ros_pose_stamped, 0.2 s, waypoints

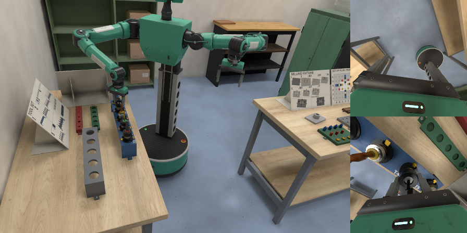R 544 -91 154, 0 0 -100, 0 -100 0, 49. L 437 548 424, 0 0 -100, 0 -100 0, 110. Base. Camera 1658 649 960, -79 -25 -56, -36 93 9
right_pose: {position: {x: 0.5440, y: -0.0906, z: 0.1539}, orientation: {x: -1.000, y: 0.002, z: 0.001, w: 0.002}}
right_gripper: {position: 0.0495}
left_pose: {position: {x: 0.4373, y: 0.5483, z: 0.4238}, orientation: {x: 1.000, y: 0.000, z: -0.001, w: 0.001}}
left_gripper: {position: 0.1100}
base: {forward: 0.0000, left: 0.0000, turn_left: 0.000}

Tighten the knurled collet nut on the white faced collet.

right_pose: {position: {x: 0.5432, y: -0.0904, z: 0.1540}, orientation: {x: -0.971, y: 0.240, z: 0.001, w: 0.002}}
right_gripper: {position: 0.0396}
left_pose: {position: {x: 0.4370, y: 0.5481, z: 0.4239}, orientation: {x: 1.000, y: 0.000, z: 0.000, w: 0.000}}
base: {forward: -0.0001, left: -0.0001, turn_left: 0.000}
